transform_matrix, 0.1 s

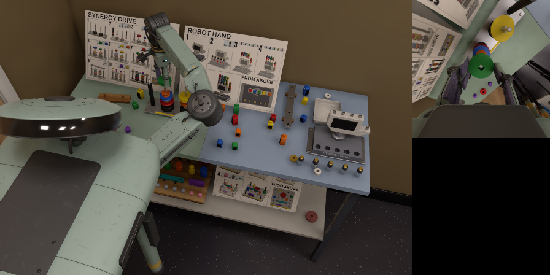R 723 5 180, 0 0 -100, -80 -60 0, 50. Base. Camera -271 -419 1175, 60 15 -79, 25 -97 0
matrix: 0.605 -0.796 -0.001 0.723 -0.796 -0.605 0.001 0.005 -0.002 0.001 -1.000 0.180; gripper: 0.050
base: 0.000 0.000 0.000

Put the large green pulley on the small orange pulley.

matrix: 0.612 -0.791 -0.001 0.721 -0.791 -0.612 0.001 0.007 -0.002 0.001 -1.000 0.169; gripper: 0.041
